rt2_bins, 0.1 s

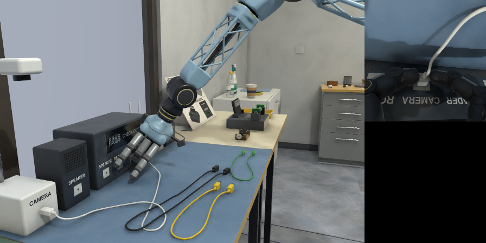R 863 -308 33, 55 -2 -84, 11 99 5, 14, tips 0 -21 158, 30 114 166, 0 16 160, -30 114 166. Camera 603 678 382, 11 -97 -21, -99 -11 -1

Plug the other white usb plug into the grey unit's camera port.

0 128 128 128 128 128 128 236 128 128 129 128 128 128 128 129 129 128 128 128
